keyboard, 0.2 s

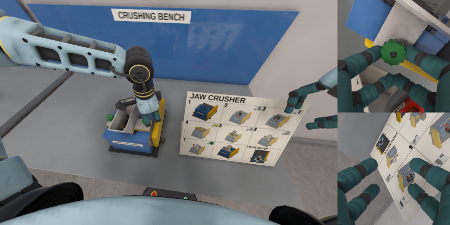R 355 235 173, 1 100 0, -42 0 91, 36, tips 19 -26 131, 19 26 131, -19 26 131, -19 -26 131. L -72 366 248, -1 100 0, -40 0 92, 21, tips 19 19 130, 19 -19 131, -19 -4 125, -19 6 126. Camera 549, 0 80 61, 100 0 0

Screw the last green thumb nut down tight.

L> f1 s5 e16 x15 thumb 0 3 3 index 0 -4 4 middle 0 -4 3 ring 0 4 3
